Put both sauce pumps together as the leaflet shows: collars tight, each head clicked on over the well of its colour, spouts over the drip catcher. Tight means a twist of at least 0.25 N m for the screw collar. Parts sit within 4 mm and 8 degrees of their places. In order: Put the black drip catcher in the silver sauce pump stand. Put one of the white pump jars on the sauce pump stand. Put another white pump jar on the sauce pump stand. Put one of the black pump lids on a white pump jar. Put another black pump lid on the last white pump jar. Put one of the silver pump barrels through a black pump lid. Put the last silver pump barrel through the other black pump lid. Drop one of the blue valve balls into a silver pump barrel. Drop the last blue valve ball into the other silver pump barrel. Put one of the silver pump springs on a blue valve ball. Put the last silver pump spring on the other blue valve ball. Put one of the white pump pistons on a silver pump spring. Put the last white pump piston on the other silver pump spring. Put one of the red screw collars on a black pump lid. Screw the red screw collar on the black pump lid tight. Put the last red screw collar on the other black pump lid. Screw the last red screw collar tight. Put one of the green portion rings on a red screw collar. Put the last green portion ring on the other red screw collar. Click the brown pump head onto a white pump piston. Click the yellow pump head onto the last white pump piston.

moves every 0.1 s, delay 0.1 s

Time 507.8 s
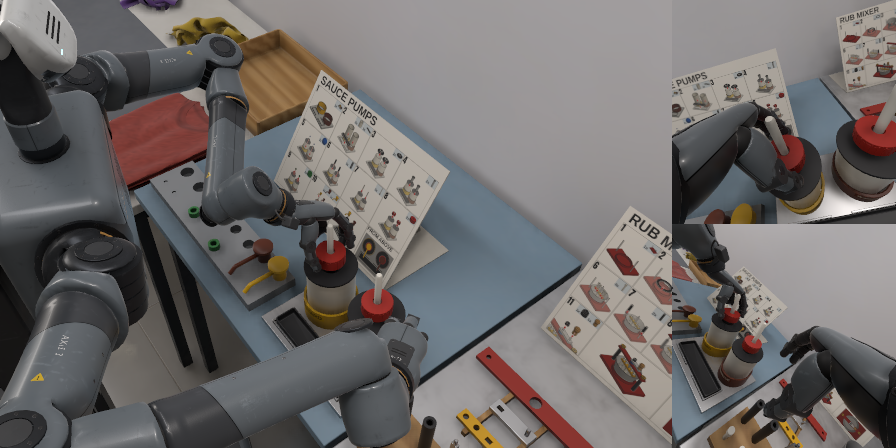C547 R524702373502596528541474587072t516502623i528591625m506591624r487540566e437635308 L501727446526592472431497428061t517492624i527413625m506416625r487460566e446677527

Lt500496500m500505500
Lt500496500i500504500m500505500
Lt500501500i500504500m500506500
Li500504500m500501500
Li500505500
Li500505500
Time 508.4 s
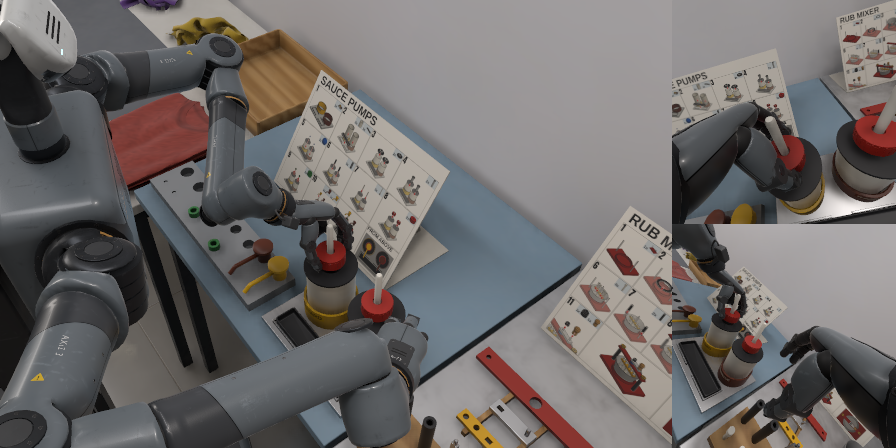C547 R524702373502596528541474588072t516502623i528591625m506591624r487540566e437635308 L501727446526592472431498428053t517491624i527420625m506421625r487460566e446677527

Li499506500
Lt500497500i500502500m500503499
Lt500490499i500504499m500505498r500500498
Lt501484499i500506499m500508498r500500497
L499500500500503500500t501483498i499508498
L499500500500506500500t501483498i499510498m500509498r500500497
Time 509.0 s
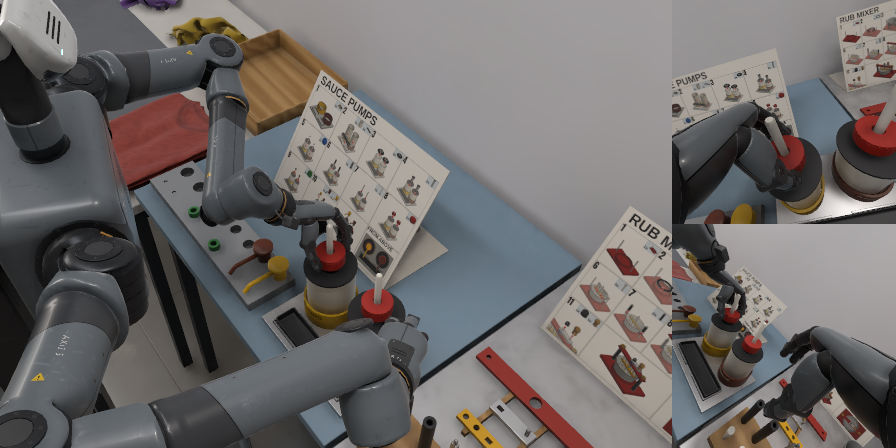C547 R524702373502596528541474587072t516502623i528591625m506591624r487540566e437635308 L501727446526593472431497428049t517489624i526423625m506423624r487460564e445677527

L500500501500509500500r500500497
L500500501500512500500
L500501501500514500500i499509499r500500497
L501501501500515500500e489489513
L501501501500514500500
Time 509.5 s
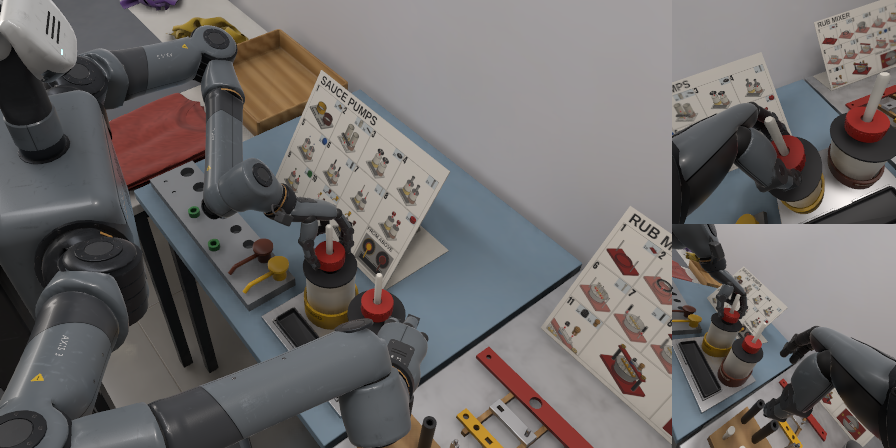C547 R524702373502596528541474587072t516502623i528591625m506591624r487540566e437635308 L501727446519593468417497444049t517489624i526424625m506423624r487460560e441673533

L501501501500514500500r500499498
L500500501499514500500
L500500501499514500500
L501500501500514500500r500499499
L501500501500514500500e492489508
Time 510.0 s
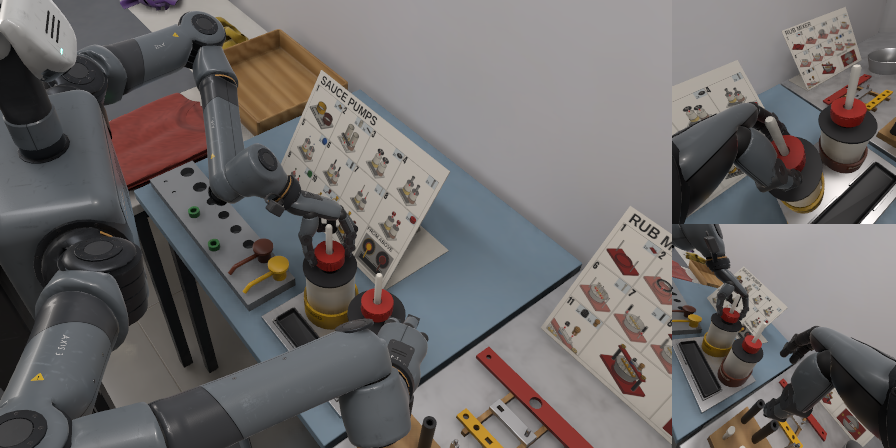C547 R524702373502596528541474587072t516502623i528591625m506591624r487540566e437635308 L501727447511592464406497465049t517489624i526424625m506424624r487459558e436670537

L501500501500514500500
L501500501500514500500
L501500501500514500500
L501500501499514500500
L501500502499514500500
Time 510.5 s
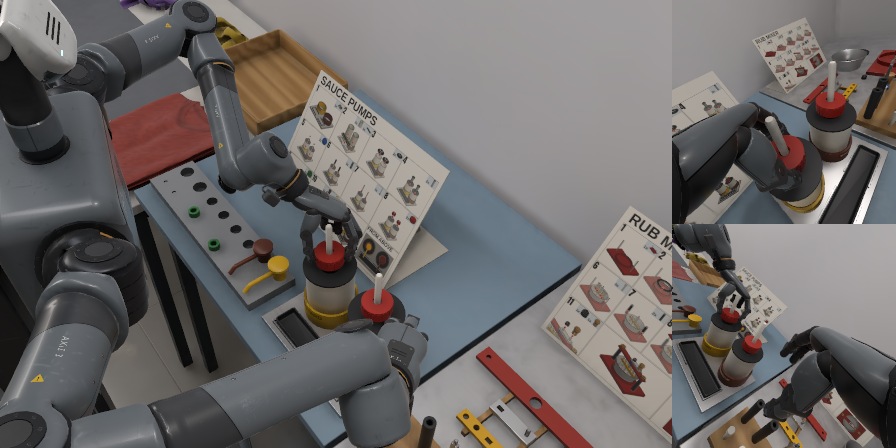C547 R524702373502596528541474587072t516502623i528591625m506591624r487540566e437635308 L502727447500593462400497493049t517489624i526424625m506424624r487458557e432665541

L501500502500514500500
L501501501500514500500e501485501
L501501501500514500500
L501501501500514500500
L501501501500514501500
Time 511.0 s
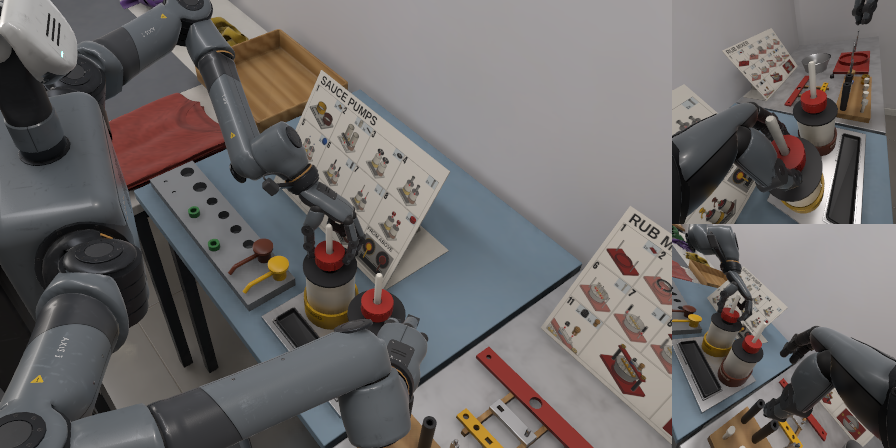C547 R524702373502596528541474587072t516502623i528591625m506591624r487540566e437636308 L502727447492592463401498517048t518488624i526424625m506424624r487458557e432659541

L501501501500514501500
L501501501500514500500
L501501501501514500500t499483498m500508499r500499499
L501501501501514500500
L501501501500514501500
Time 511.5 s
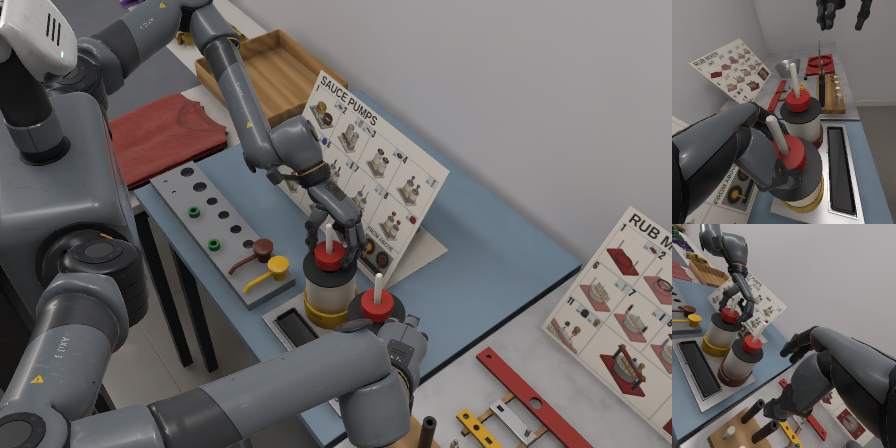C547 R523702373502596528541474587072t516502623i528591625m506591624r487540566e437636308 L502727447481592467410498544048t517488623i526424625m506424624r486457556e436647537

L502502502500513501500e516466480
L502502502501513500500
L501502501501514500500
L500502500501515501500
L500502501501515501500
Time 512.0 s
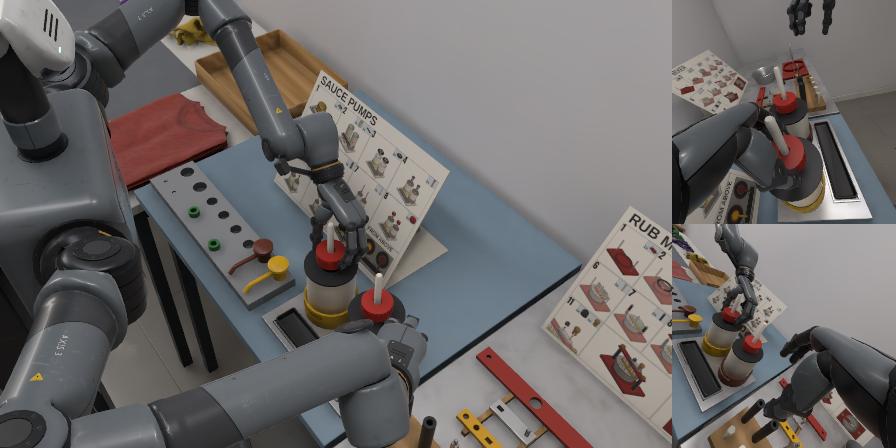C547 R523702372502596528541474587072t516502623i528591625m506591624r487540566e437634308 L503727447474592472424498565048t517488623i526424625m506424625r486457556e441642533

L501502501500514500500
L501502500500514501500
L500501500500515501500
L500501500500515501500
L500501500500514501500
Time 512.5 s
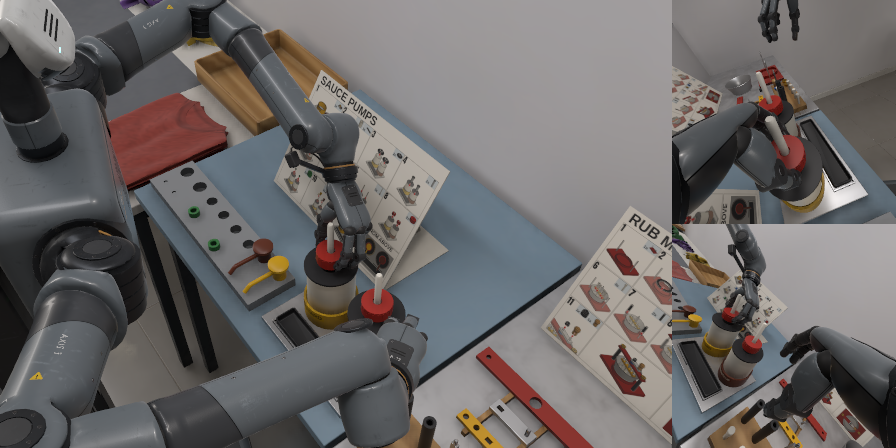C547 R523702373502596528541474587072t516502623i528591625m506591624r487540566e437634308 L503727447467592480444498583048t517488623i526423625m506424625r486457556e443653532

L500501500500514500500e511509491
L500501500501515500500
L500501500501515501500
L500502500500514501500
L501502501500514500500
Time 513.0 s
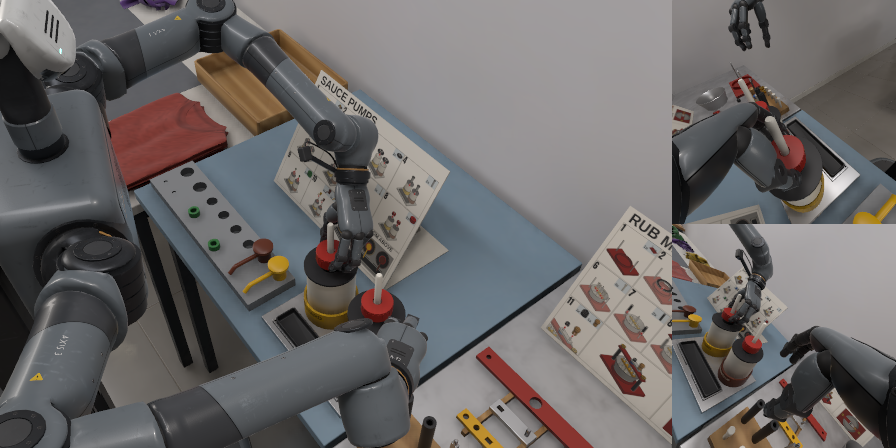C547 R523702373502596528541474587072t516502623i528591625m506591624r487540566e437635308 L503727447463592489467498594048t517488623i526423625m506423625r486457556e448658528

L501501501501515500500
L501502500501515501500
L501502500501514501500
L500502500501514501500
L500502500500514500500e510502486
